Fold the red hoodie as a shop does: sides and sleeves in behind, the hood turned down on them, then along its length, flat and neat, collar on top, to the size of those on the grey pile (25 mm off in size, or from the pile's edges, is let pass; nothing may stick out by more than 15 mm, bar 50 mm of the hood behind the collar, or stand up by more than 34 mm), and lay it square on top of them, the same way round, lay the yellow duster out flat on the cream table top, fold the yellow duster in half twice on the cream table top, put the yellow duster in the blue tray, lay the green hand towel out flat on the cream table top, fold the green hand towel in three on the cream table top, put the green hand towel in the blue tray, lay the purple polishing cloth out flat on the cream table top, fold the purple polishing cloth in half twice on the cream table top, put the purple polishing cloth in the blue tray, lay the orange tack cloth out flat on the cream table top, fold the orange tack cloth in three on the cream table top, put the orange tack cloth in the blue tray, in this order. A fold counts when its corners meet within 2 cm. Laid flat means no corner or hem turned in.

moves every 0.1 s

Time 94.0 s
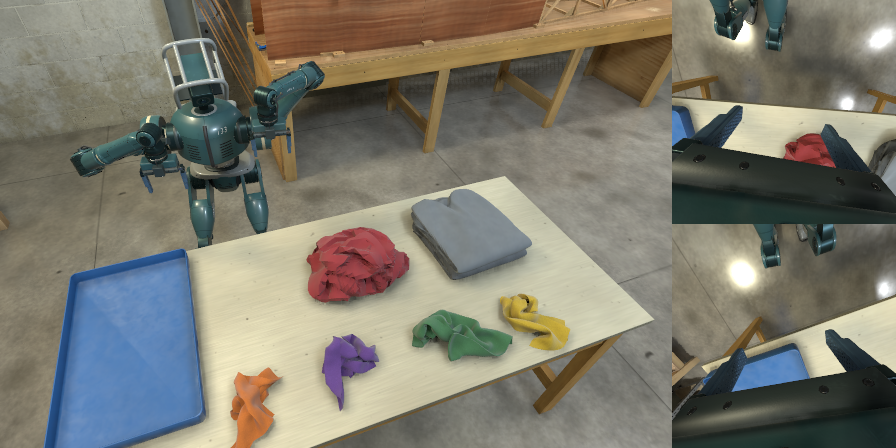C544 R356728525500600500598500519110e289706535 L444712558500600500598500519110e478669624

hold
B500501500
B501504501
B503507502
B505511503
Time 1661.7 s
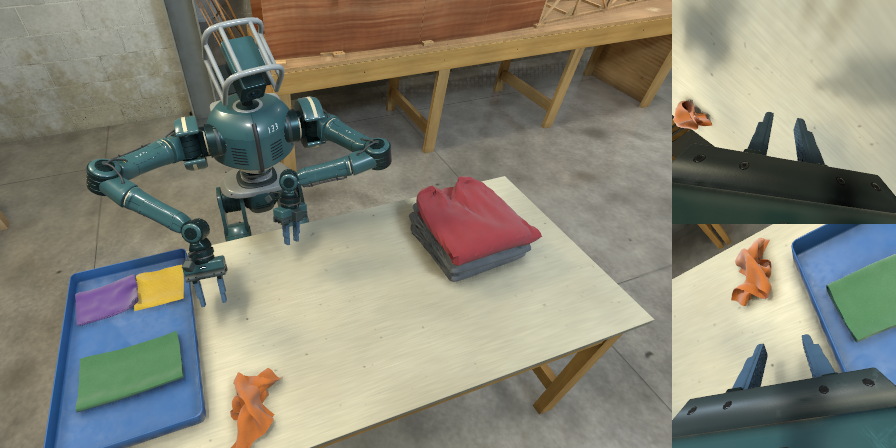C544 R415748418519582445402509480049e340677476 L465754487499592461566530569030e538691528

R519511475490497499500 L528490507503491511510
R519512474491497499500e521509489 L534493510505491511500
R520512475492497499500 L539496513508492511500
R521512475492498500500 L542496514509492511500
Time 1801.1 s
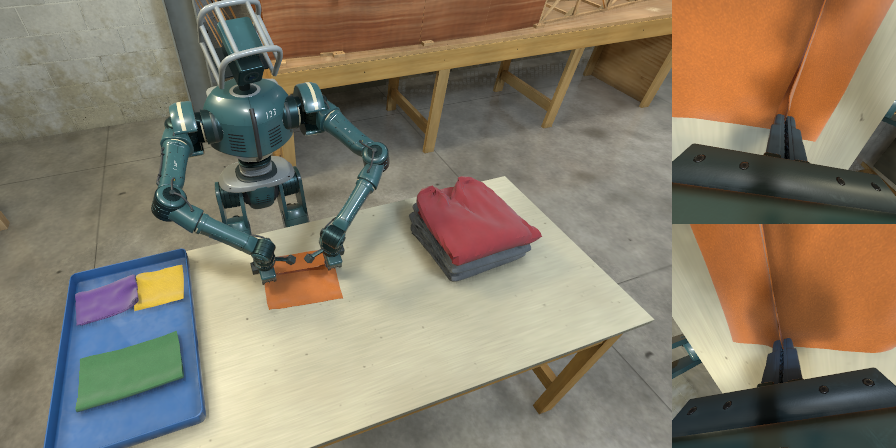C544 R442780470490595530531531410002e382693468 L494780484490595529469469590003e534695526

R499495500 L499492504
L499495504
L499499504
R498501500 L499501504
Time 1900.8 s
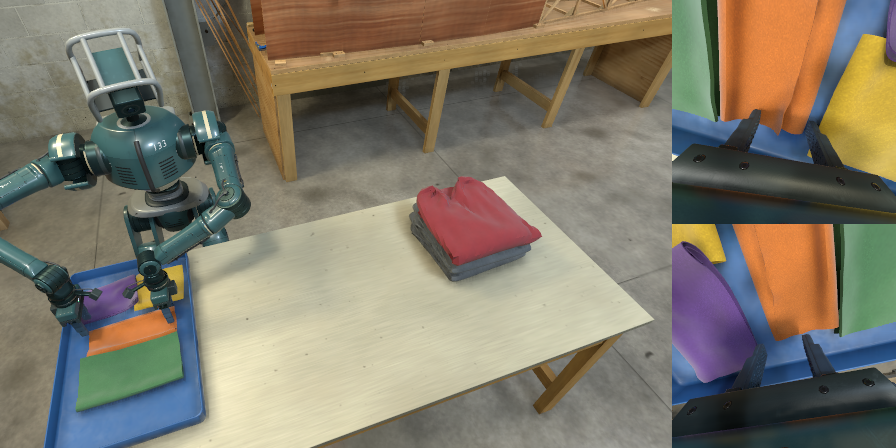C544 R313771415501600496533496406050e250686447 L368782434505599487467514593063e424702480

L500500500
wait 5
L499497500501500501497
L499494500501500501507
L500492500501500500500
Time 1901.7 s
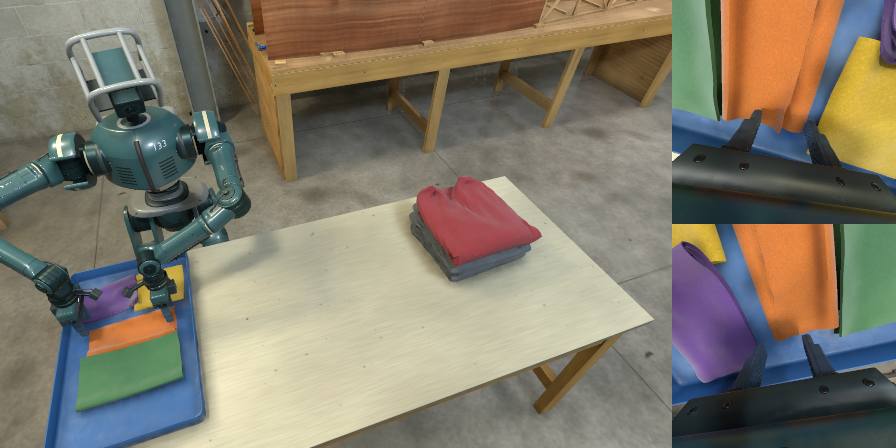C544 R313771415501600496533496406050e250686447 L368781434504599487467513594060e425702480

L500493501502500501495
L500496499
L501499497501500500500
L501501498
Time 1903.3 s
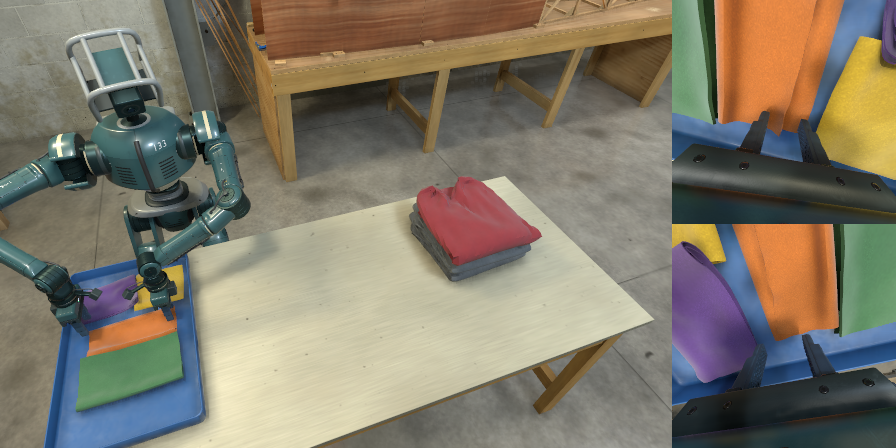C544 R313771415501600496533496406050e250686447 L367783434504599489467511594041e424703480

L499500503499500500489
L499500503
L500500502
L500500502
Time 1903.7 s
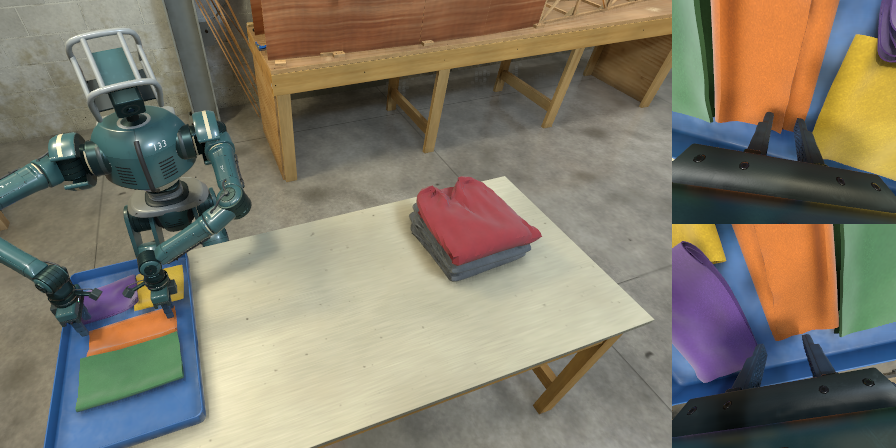C544 R313771415501600496533496406050e250686447 L367782435504599489467512594030e425703480

L499501502
L499501502
hold
hold
hold
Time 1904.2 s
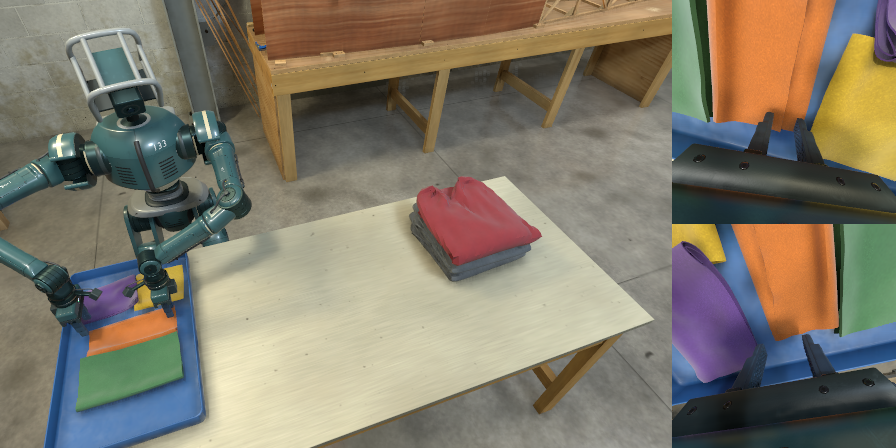C544 R313771415501600496533496406050e250686447 L367783436504599489467512594030e425703480

L500501500501500500500
L500503500504500501500
L500505500505500501500
L500505500505500501500
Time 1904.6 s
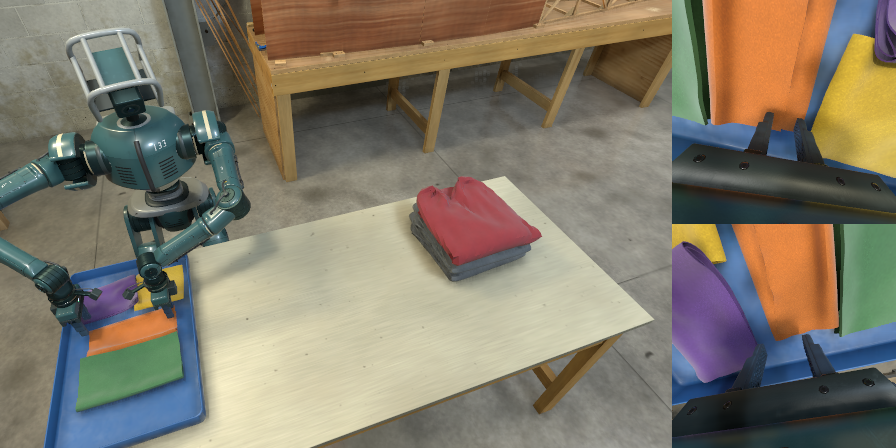C544 R313771416501600496533496406050e250686447 L367783436502600494467506594030e424704480

L500504500505500501500
hold
hold
hold
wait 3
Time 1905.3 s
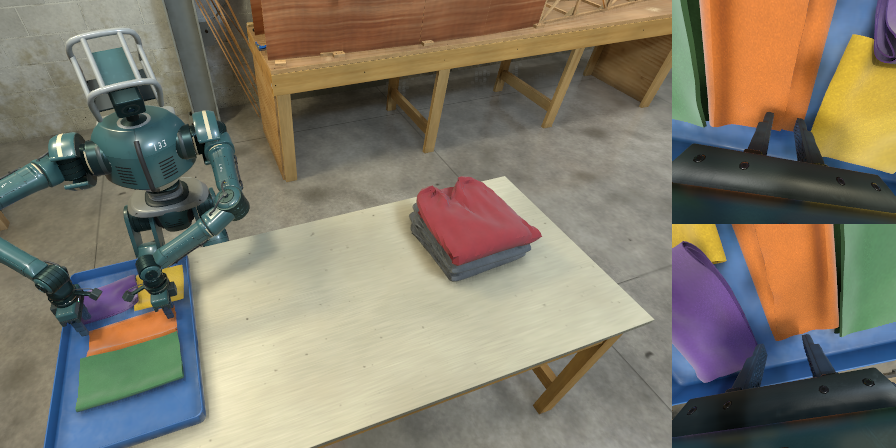C544 R313771416501600496533496406050e250687447 L367783436502600497467503594030e423704480

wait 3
L500504501500500500500
L500504501499500500500
hold
hold
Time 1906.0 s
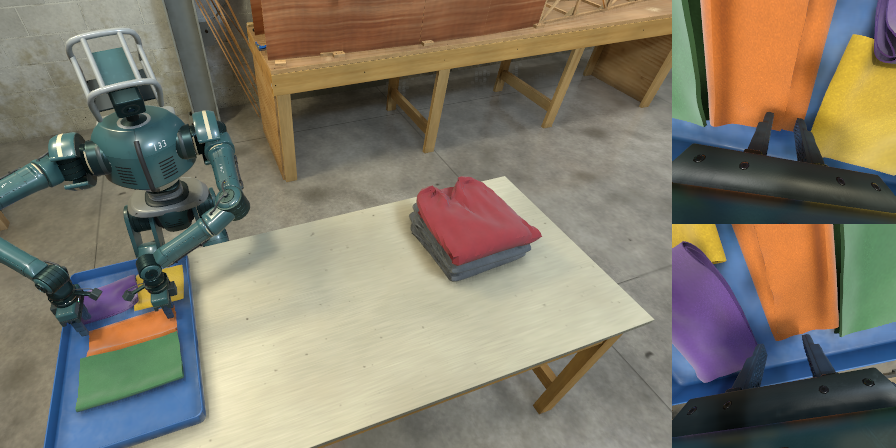C544 R313771416501600496533496406050e250686447 L367783436502600496467504594030e424704480

L500504501500500500496
hold
L500504502500500499496
L500504503
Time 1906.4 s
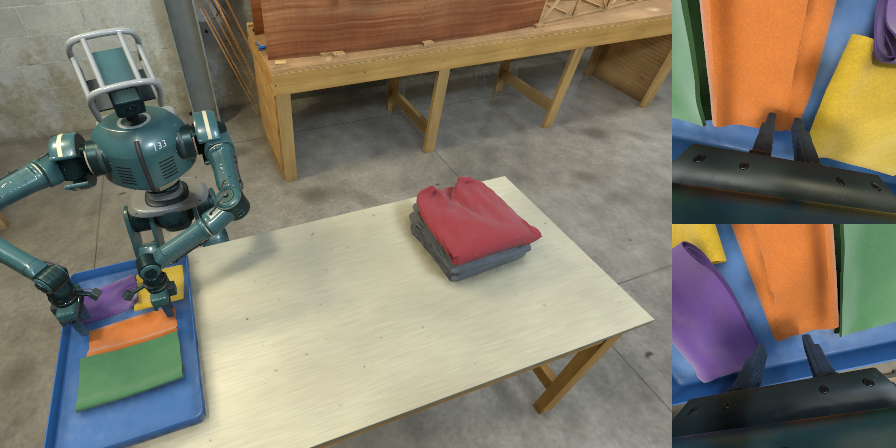C544 R313771416501600496533496406050e250686447 L367783436502600495467505594023e424704480

L499504503499500500496
L499504503
L500504503500500500497
L500504503
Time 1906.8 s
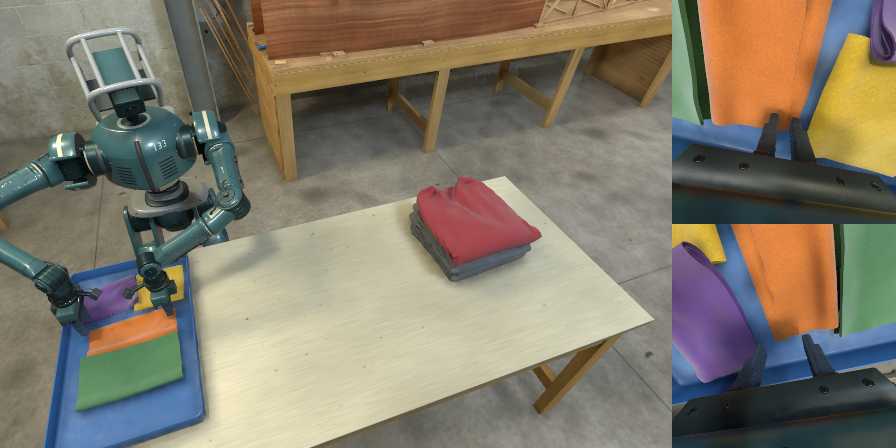C544 R313771416501600496533496406050e250686447 L366783437502600494467506594017e424704480

L500504503500500499495
L500504503
L500504502500500500500
L500504502500500500500
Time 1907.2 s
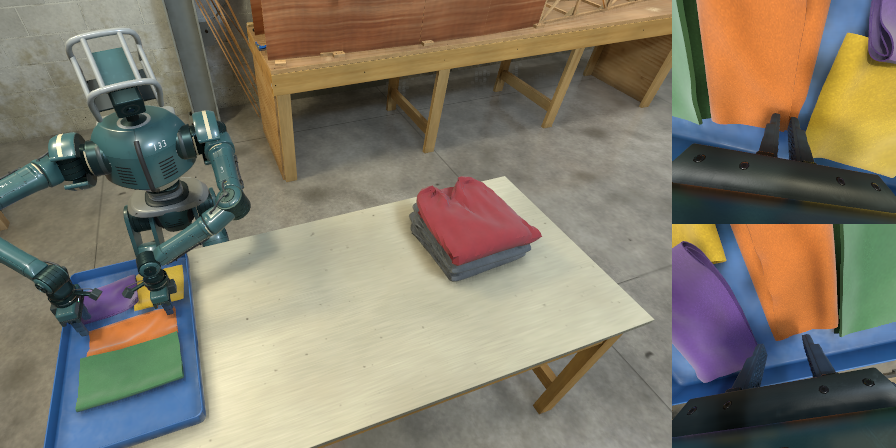C544 R313771416501600496533496406050e250686447 L366783437503600493467507594013e424704480

hold
hold
L500504502501500500504
hold
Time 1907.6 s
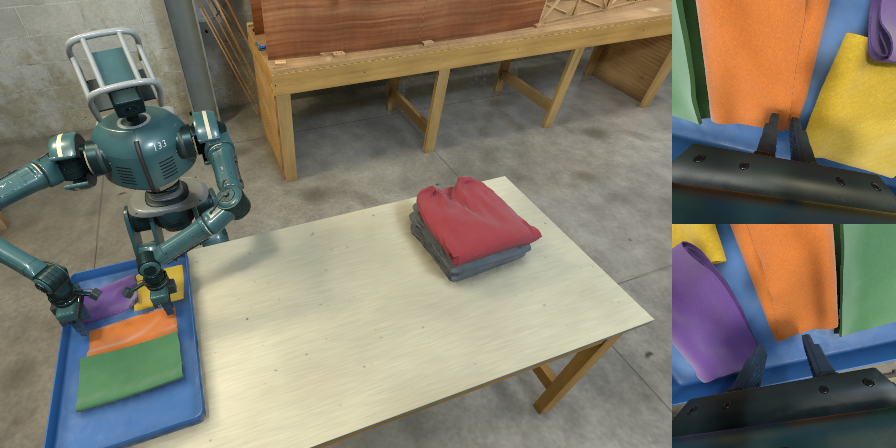C544 R313771416501600496533496406050e250686447 L366783437503600493467507594016e424703480

L500504502500500500497
hold
hold
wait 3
L501501500501500500505
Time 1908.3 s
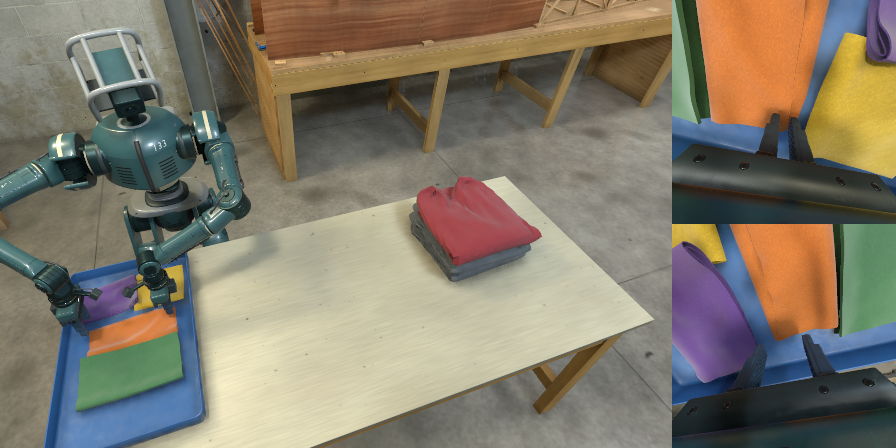C544 R313771416501600496533496406050e250686447 L366783438503600493467508594014e424703480

L501498500
L500495500500500500496
L500492501500500500515
L500490500
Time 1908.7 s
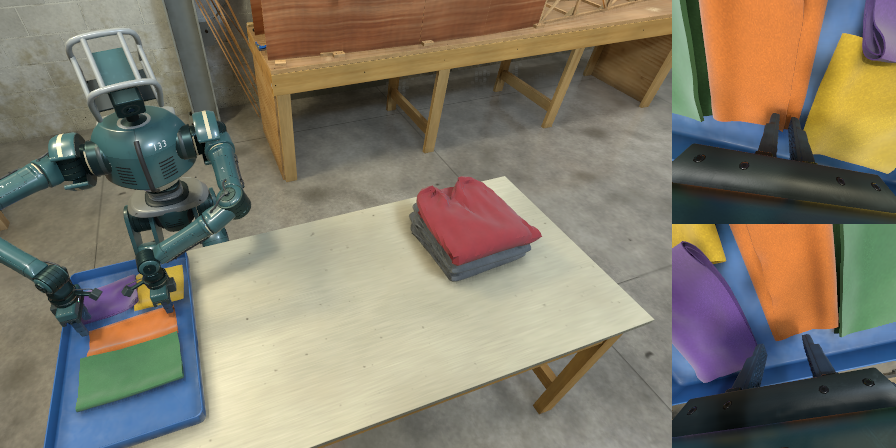C544 R313771415501600496533496406050e250687447 L366781438503600494467507594015e425702480

L500490499501500500500
L499491500
L499491501501500500500
L500490501
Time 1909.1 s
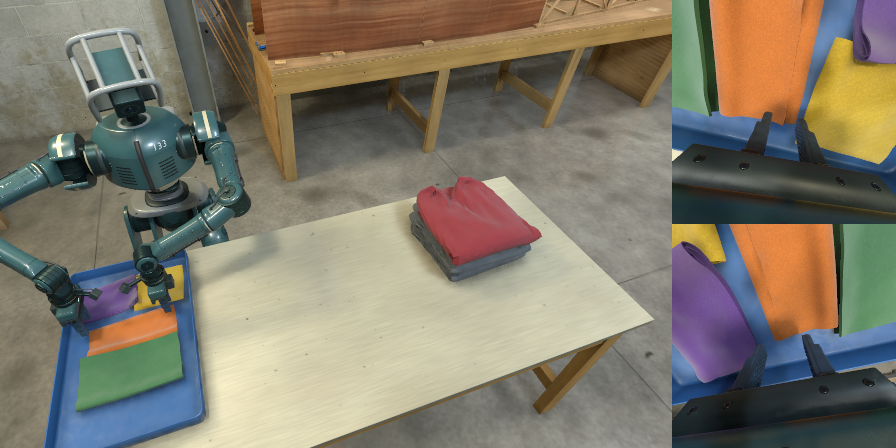C544 R313771415501600496533496406050e250686447 L366777438503600495467506594034e425700480

L500491501
L500495501
L500498500
hold
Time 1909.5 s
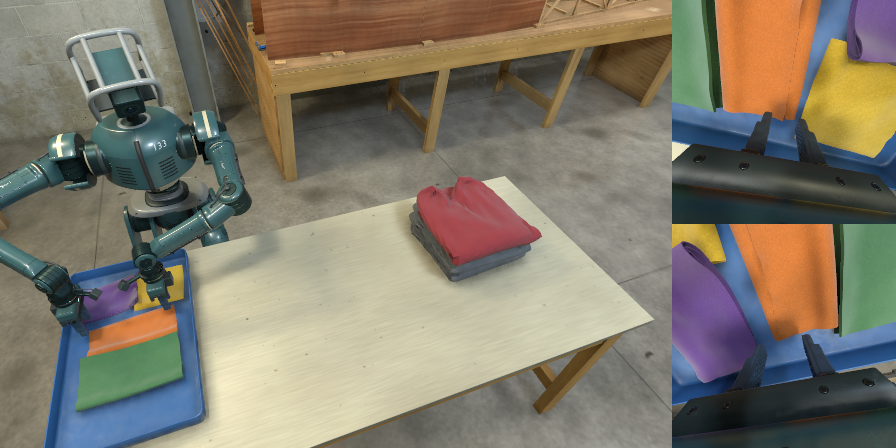C544 R313771415501600496533496406050e250686447 L366774438503600495467506594034e426699480

hold
R500501500500493500473 L500501500501498501492
R500503500500487500500 L500502500501496501500
R500504501500485500500 L500503501500495500500
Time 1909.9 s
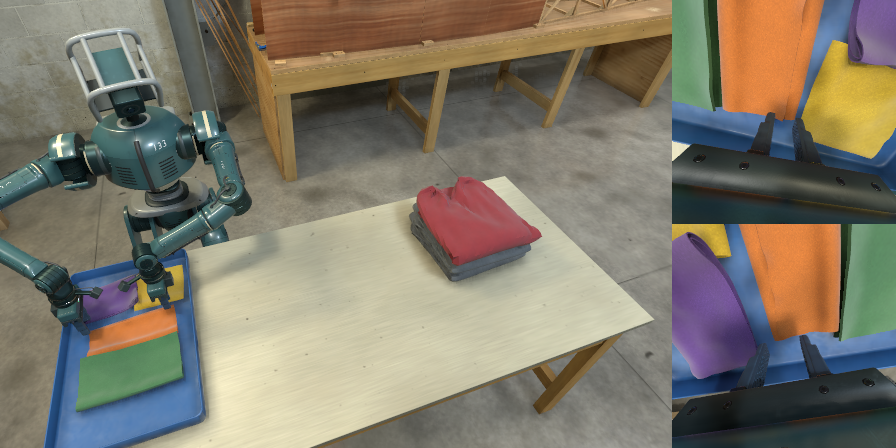C544 R313771416502600497540496408043e250687447 L366774438502600496465505594026e426699480

R500503501500484500500 L500502501500495500500
R499503501500484500500 L500502501500495500500
R499504501500485500500 L501501501500494500500
R500504501500485500500 L500501501500495500500
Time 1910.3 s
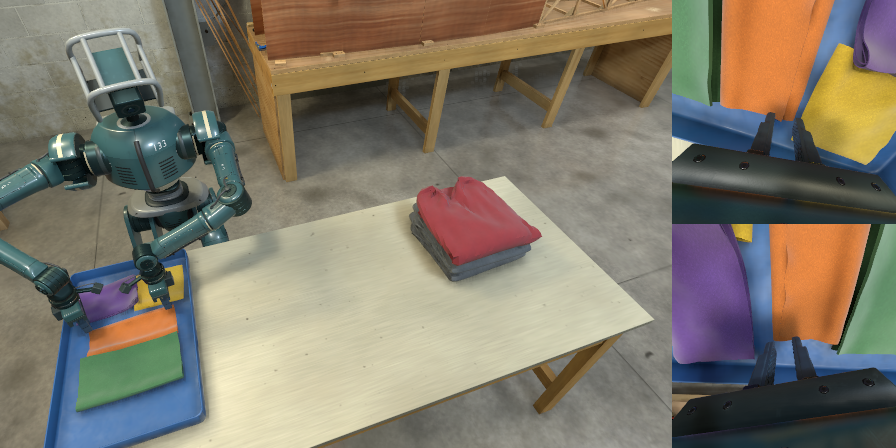C544 R313773416503600497563496422023e249688447 L366775438502600496456505590026e426700480

R500503501500485500500 L500501500500495500500
R500502501500485500500 L501501500500495500500
R500503501500485500500 L501501501500495500500
R500503501500485500500 L500501501500495500500
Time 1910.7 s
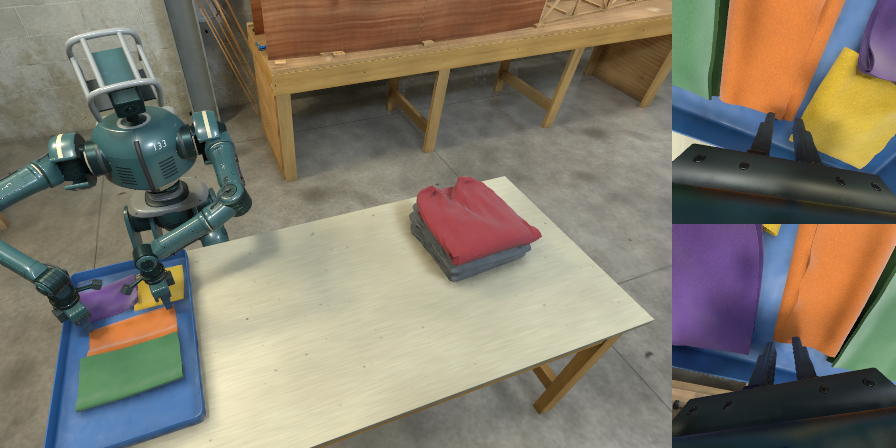C544 R313774416503600498579496439023e249689447 L366776439503600496450505586026e426700480

R499503501500484500500e500498500 L500501500501495500500
R499503501500484499500 L500502500501495501500
R500503501500485500500 L500502500500495501500
R500503501500485500500 L501501500500495500500
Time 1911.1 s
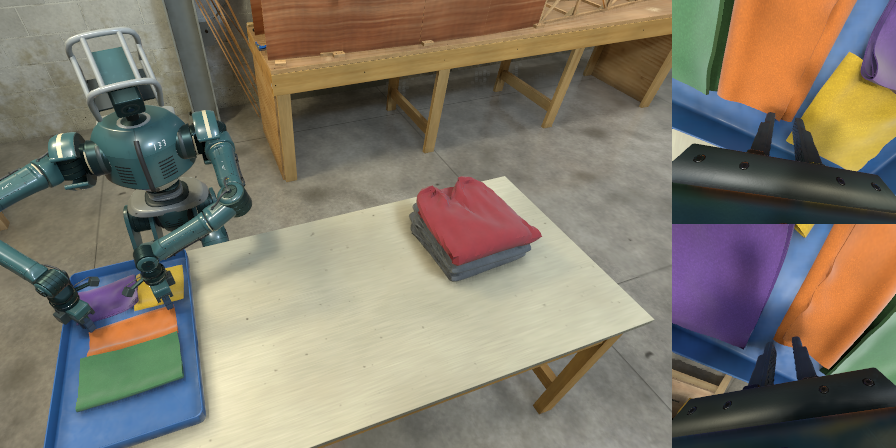C544 R312776417504600499592496460023e249688447 L366776439502600497443504582026e426701480

R500503501500486500500 L501501501500495500500
R500505501500492500500 L500504501
R501507500500497500500 L500506500
R500507499 L499507500
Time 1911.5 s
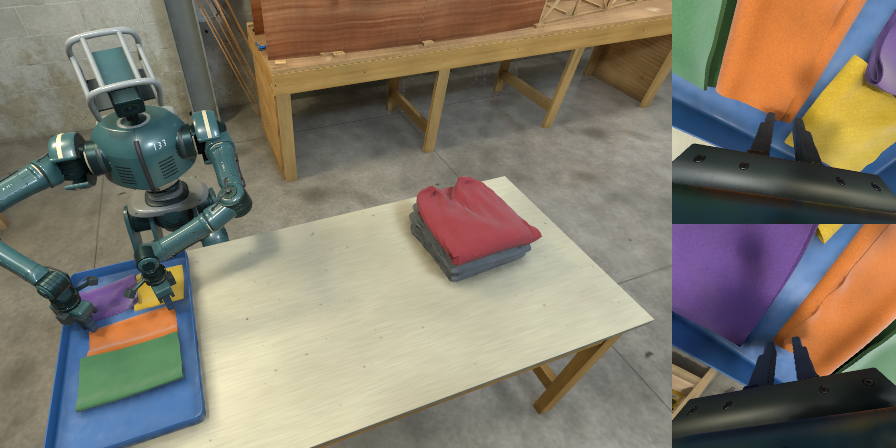C544 R312777417504600499596496473023e249690447 L367778439502600497439504579026e426701480

R499507499 L499507500
R499507500 L500507500
R500506500 L500507499
R500506500 L500507499
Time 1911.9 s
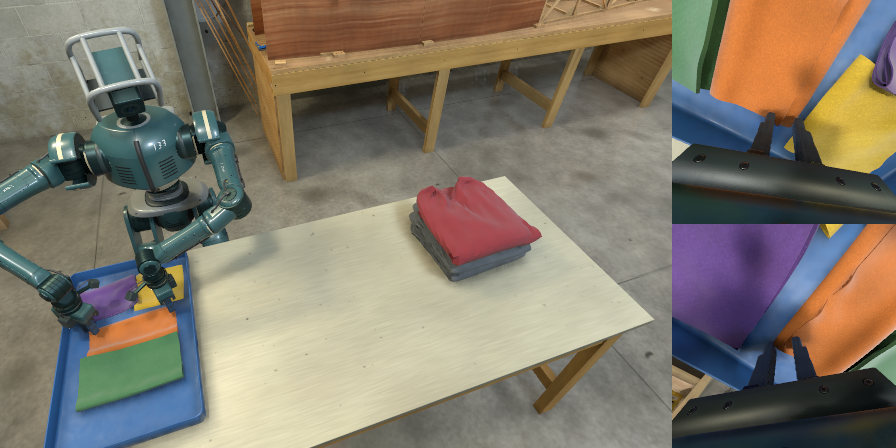C544 R312781417504600499596496473023e250691446 L366781439502600497439504579026e425703480

R500506500 L500507500
R500504500
L500501501
hold
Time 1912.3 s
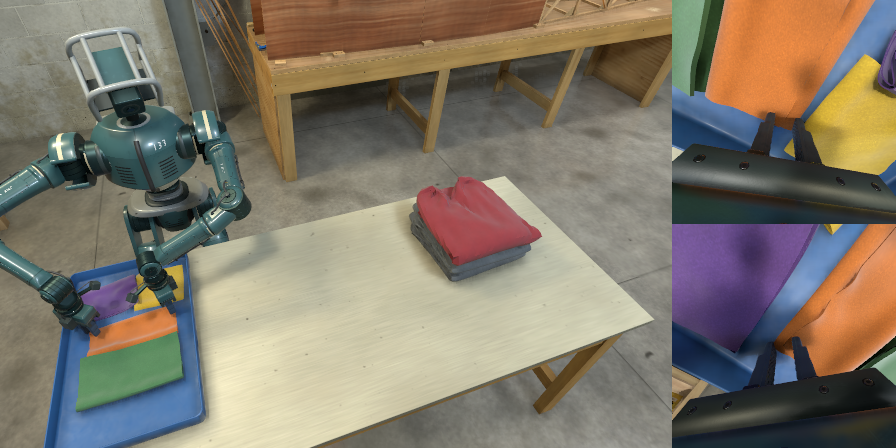C544 R312782417504600499596496473023e250692446 L366783439502600497439504579026e425704480

hold
L500501500
R500502500 L500502500
R500503500 L500503500
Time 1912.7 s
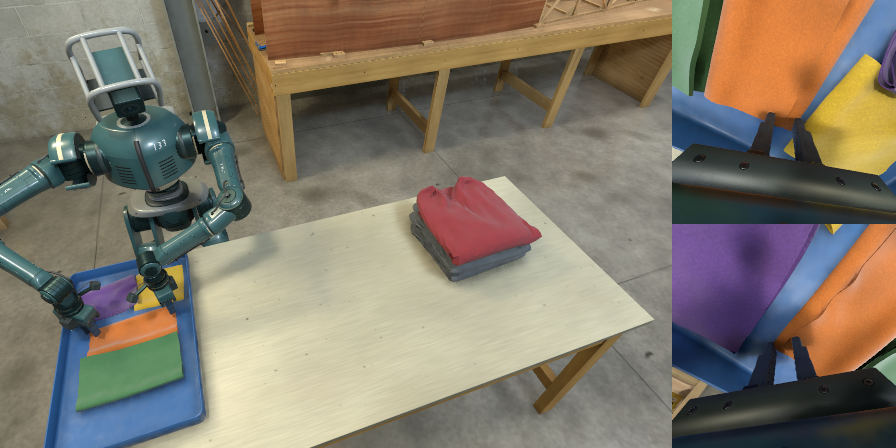C544 R312783417504600499596496473023e251692446 L366783439502600497439504579026e425704480

R500503500 L500503500
R500503500 L500503500
R500504500 L500504500
hold
R500503500 L500503500
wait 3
L500503500500500500500
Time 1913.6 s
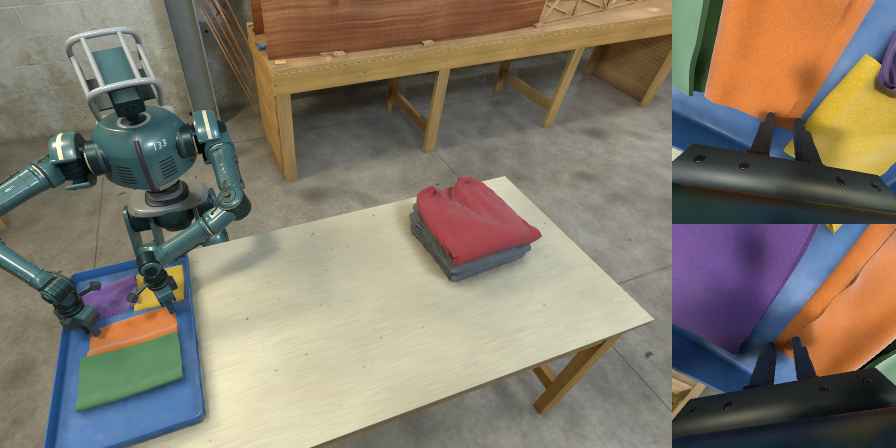C544 R312783417504600499596495473023e251692446 L366783439502600497439504579026e424705480

R500503500500500499496 L500504500500500499495
R499503500 L500504501
R498504500500500500497 L499503502500500500496
R497504501500500500500 L499503503500500500500
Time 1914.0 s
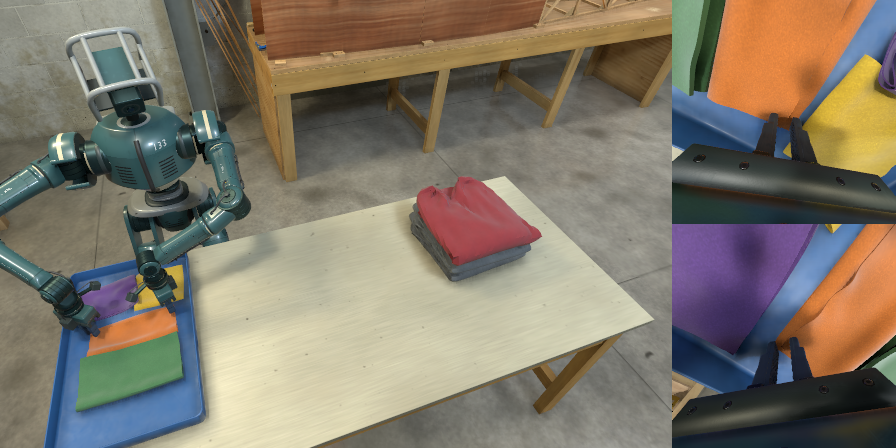C544 R312783417506600498596494473017e250692446 L366783439503600495439506579018e424704480

R497504501500500499496 L499504503500500500495
R496504501 L498504503
R496504501501500500497 L498504503500500499496
R497504501501500500500
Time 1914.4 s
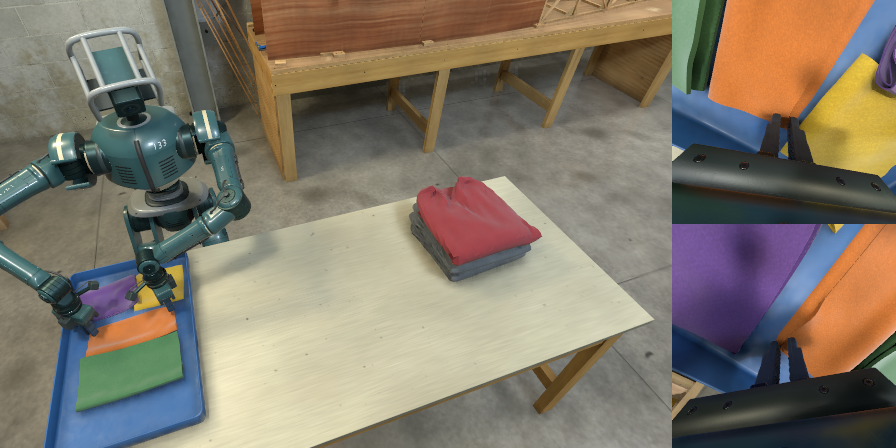C544 R312783417507600498596492473012e249692447 L365783440504600494439507579012e424704480

R497504501 L499504502
hold
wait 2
R500501499500500500500 L500500499500500500503
hold
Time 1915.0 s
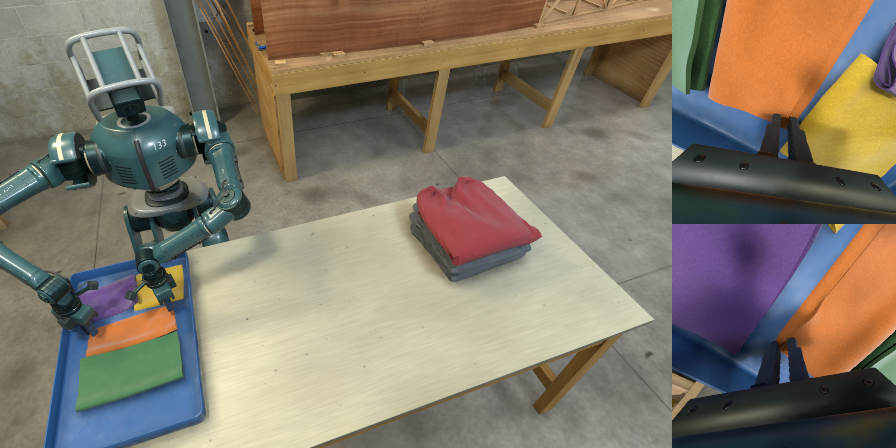C544 R312783417508600498596492473012e248692447 L365783440504600494439507579015e424704480

L500501500500500500497
hold
R499501500 L500501500
hold
L500500500
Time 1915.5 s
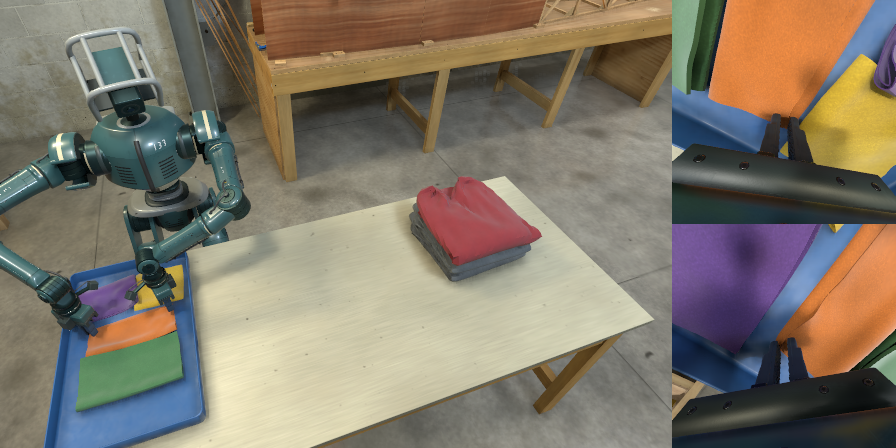C544 R311783417508600498596492473011e248692447 L365783440504600494439507579012e424704480

R500498500 L500498500
R500495500 L500495500
R501492499 L500492499
R501488499 L500488499
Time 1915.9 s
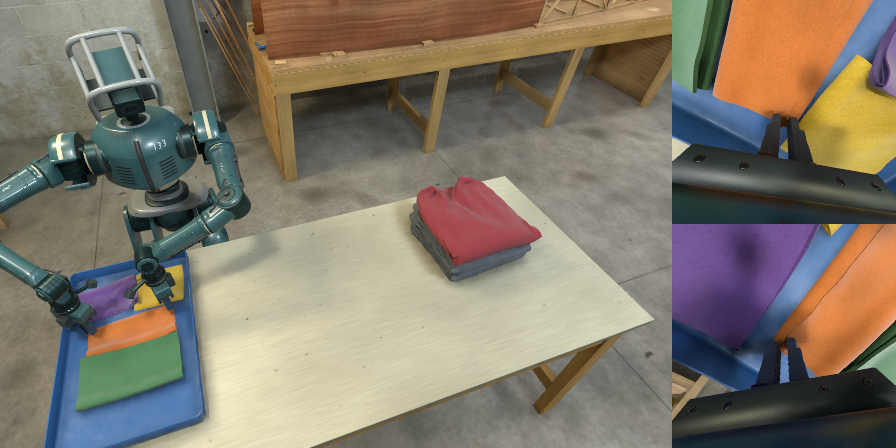C544 R312780417508600498596492473011e248692448 L365780440504600494439507579012e424703480

R501482500 L500481500
R501478501 L500478501
R500485501 L500486501
L500496500
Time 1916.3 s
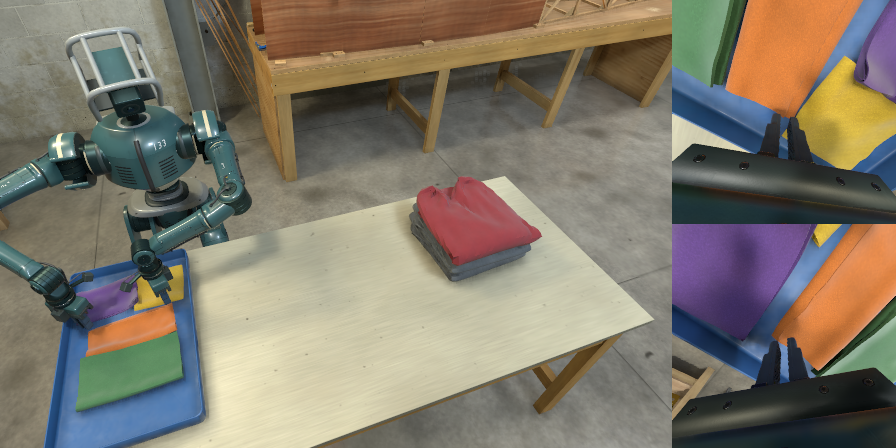C544 R312773417508600498596492473011e246689449 L365773440504600494439507579012e426699480

hold
hold
hold
L500501500500501500506
L499504500501505500500
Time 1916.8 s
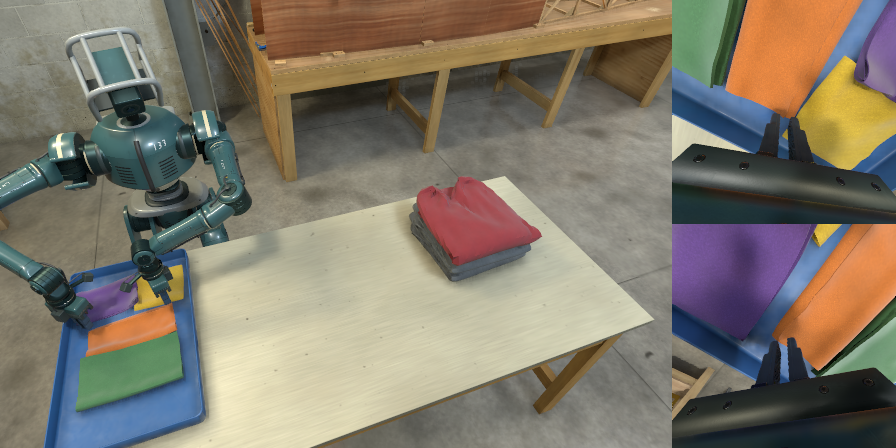C544 R312773417508600498596492473011e246689449 L365774440504600494441507580017e426699480

L499507499502510500500
L498508499502512501500
L498508499501512501500
L499507499501507501500
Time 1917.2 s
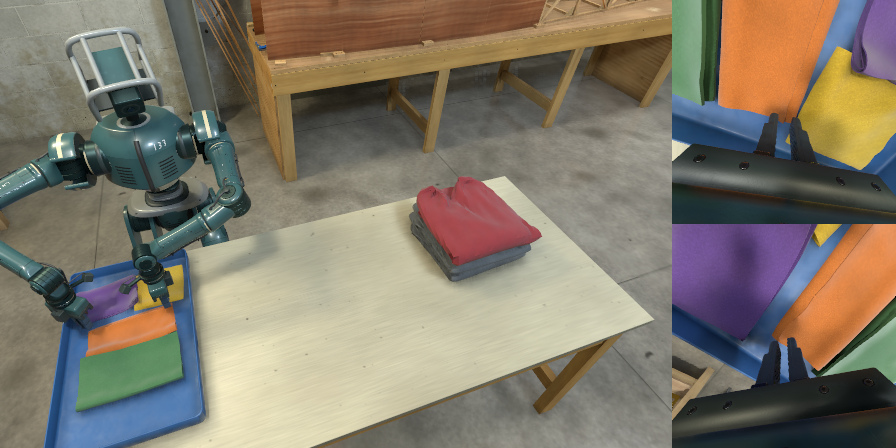C544 R312773417508600498596492473011e246689449 L365777440502600496455504589018e425701480

L500508499500502500500
L499508499
L499507500500500500500
L500504500
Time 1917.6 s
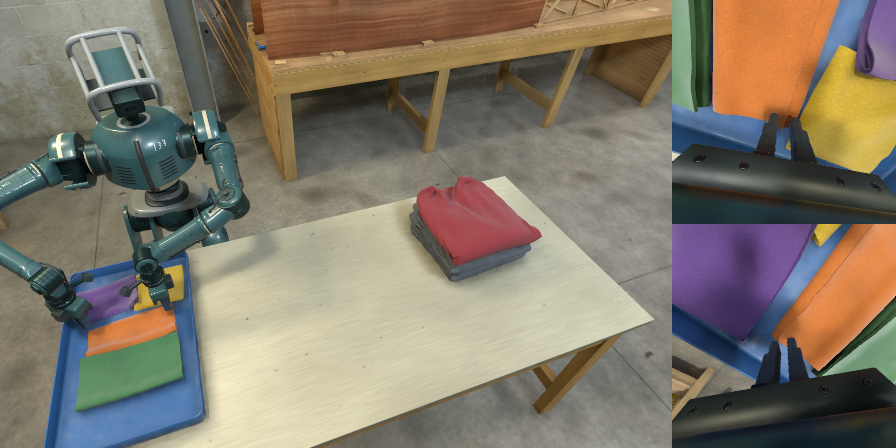C544 R312773417508600498596492473011e246689449 L364780439502600496455504589018e424703480

hold
hold
L500501500
L500502500
L500503500
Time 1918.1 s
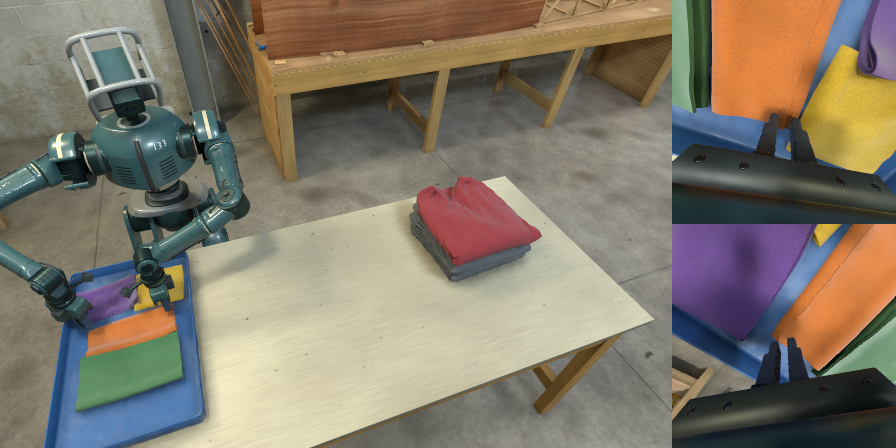C544 R312773417508600498596492473011e246689449 L364781439502600496455504589018e424703480

L500503500
L500503500
L500503500
L500504500
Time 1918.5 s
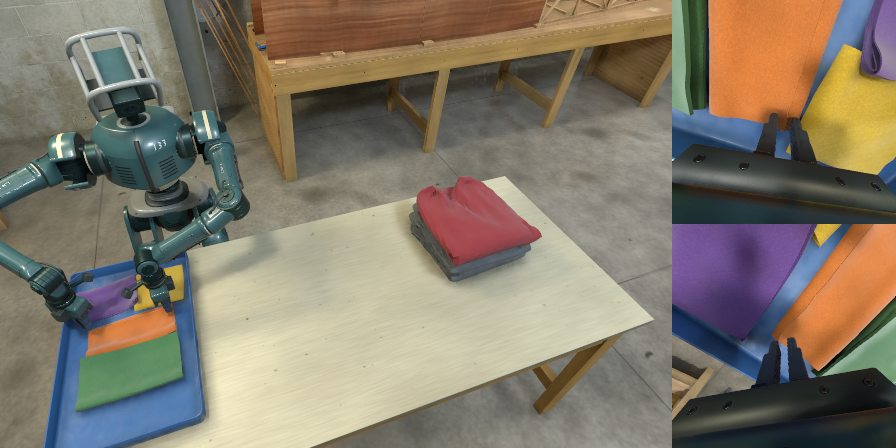C544 R312773417508600498596492473011e246689449 L364782439502600496455504589018e424704480

L500504500
L500503500
L500503500
L500504500
hold
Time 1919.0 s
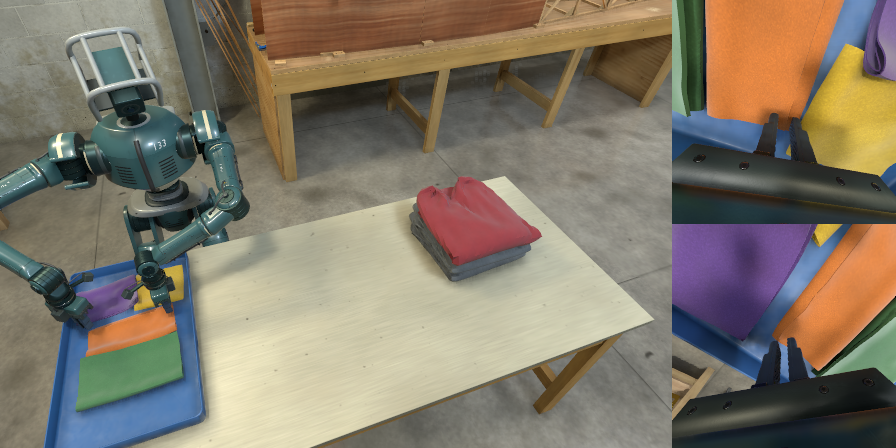C544 R312773417508600498596492473011e246689449 L364783439502600496455505589018e423704480

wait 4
L500503500500500500495
L500503501
L500503502499500500491
L499503503499500499491
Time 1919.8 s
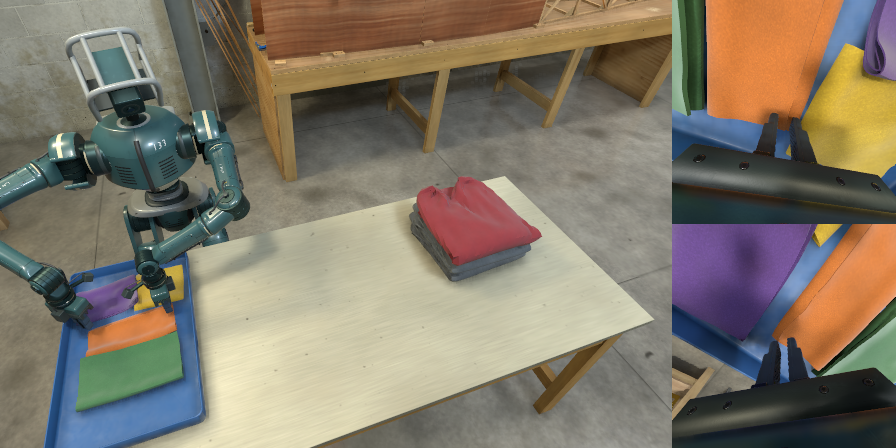C544 R312773417508600498596492473011e246689449 L364783439503600494455506589017e424704480

hold
hold
L500504501
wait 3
L500501501501500500503
L500498501
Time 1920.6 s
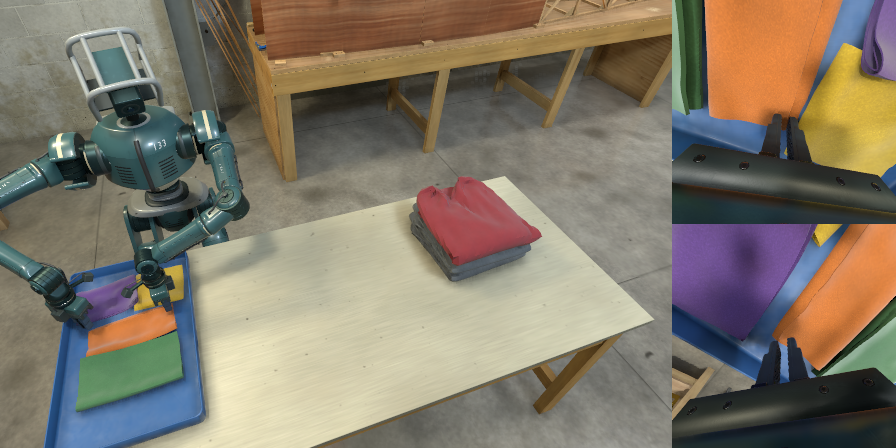C544 R312773417508600498596492473011e246689449 L364783440503600495455506589012e423704480

L500493501500500501497
L501487501
L502474501500500500500
L504465501
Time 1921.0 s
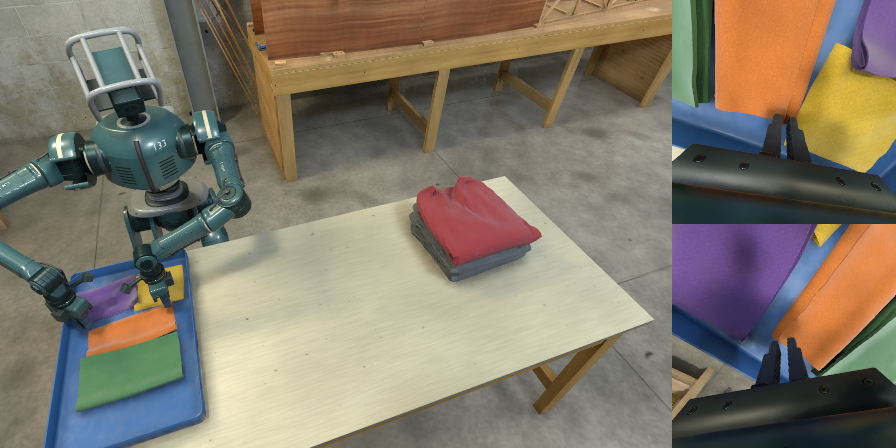C544 R312773417508600498596492473011e246689449 L364776440503600494455506589009e425700480

L503475501
hold
hold
hold
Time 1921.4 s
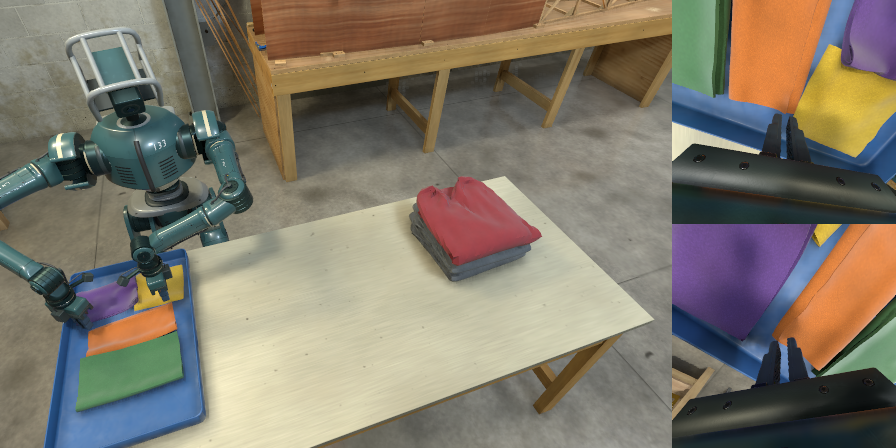C544 R312773417508600498596492473011e246689449 L365770441503600495455506589009e427697480

R495485501500500500519 L503488503500500500521
R490469501 L506475507
R487464501 L508470509
R486467502500500500540 L510473510500502500540
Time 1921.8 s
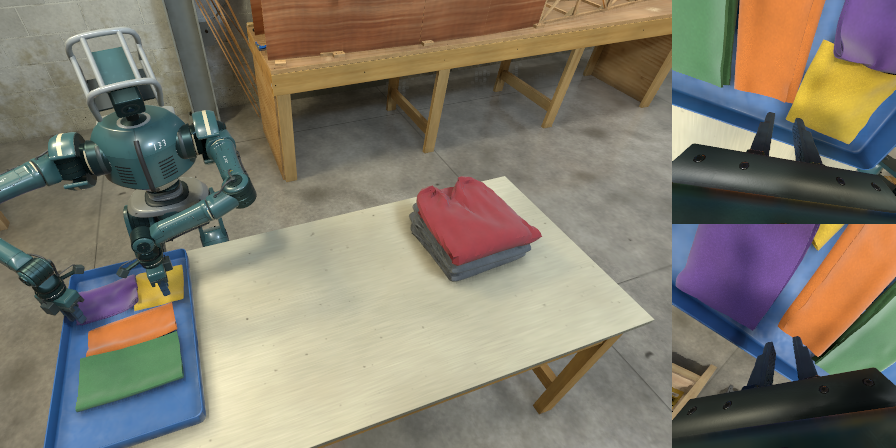C544 R308763417508600497596492473030e241686453 L368761443503600494455506589030e431692482

R484477504501498500540 L512482512500508500540
R481488505501496500540 L515490514500514500540
R479493506500496500540 L516493515500517500540
R478493507500496500540 L516494516500517500540
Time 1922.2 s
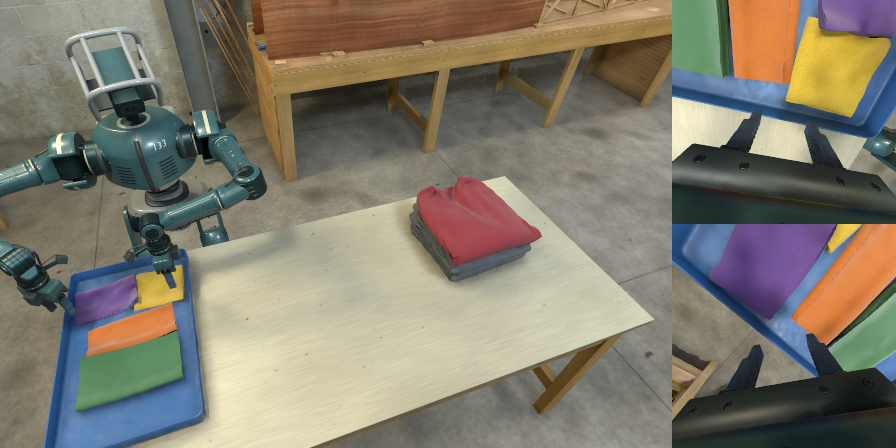C544 R300755419508600498597492478065e233685460 L374755449501600493473507596065e439688487

R478493506500495500540 L516493516500517500540
R477493505500495501535 L517493516500517500536
R478494506500496501500 L517493517500517499500
R478494507500496500500 L516494517500517499500
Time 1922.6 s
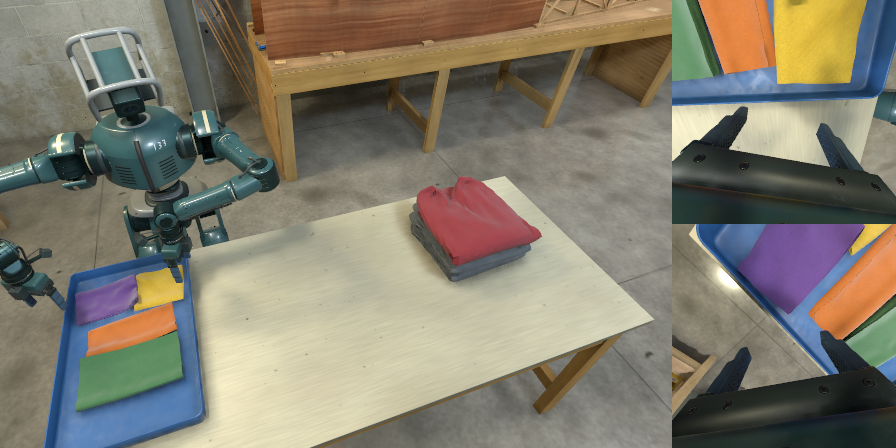C544 R290752422508600498598492485101e226687468 L381752457500600492499508600101e448686494

R477493507500496500500 L516494517501517500500
R477493506501496500500 L518493517501518500500
R479493506501495500500 L518493516500517500500
R479494506500495500500 L516494515500517500500
